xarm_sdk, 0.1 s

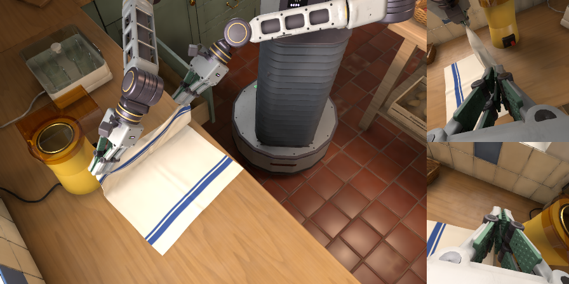R 803 -557 184, 59 -50 -64, -64 -77 1, 3. L 569 -388 172, 51 -65 -57, -79 -62 0, 3. Camera 1157 -202 907, -52 -10 -85, -9 99 -6
right.set_servo_cartesian([803.5, -557.4, 184.0, 179.3, -50.2, -39.3])
right.set_gripper_position(20)
left.set_servo_cartesian([569.0, -387.6, 171.6, -179.8, -55.4, -52.0])
left.set_gripper_position(24)

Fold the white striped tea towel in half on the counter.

right.set_servo_cartesian([803.4, -558.1, 182.5, 179.3, -50.1, -39.3])
right.set_gripper_position(44)
left.set_servo_cartesian([568.5, -387.7, 170.7, -179.8, -55.4, -52.1])
left.set_gripper_position(42)
